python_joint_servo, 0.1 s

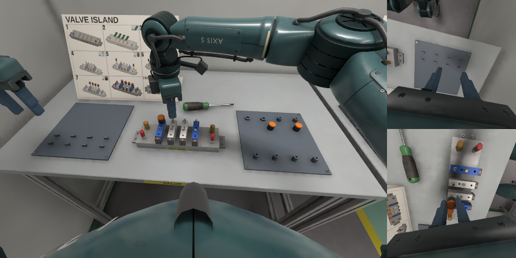R joints 99 1 -96 73 -80 87 145, 472 64 100, 0 0 -100, -96 -27 0, 21. L joints 120 75 -109 102 -81 98 -158, 415 410 155, 1 0 -100, 7 100 0, 45. Torso joints 354. Base. Head 0 48. Camera 108 0 424, 67 0 -74, 0 -100 0
right.servo_j([1.724, 0.014, -1.671, 1.268, -1.391, 1.524, 2.535])
right.gripper.move(0.021)
left.servo_j([2.088, 1.307, -1.896, 1.777, -1.410, 1.708, -2.756])
left.gripper.move(0.045)
torso.move(0.354)
base.move(0.000, 0.000, 0.000)
head.move(0.000, 0.838)

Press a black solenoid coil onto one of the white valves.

right.servo_j([1.721, 0.018, -1.674, 1.273, -1.395, 1.518, 2.536])
right.gripper.move(0.010)
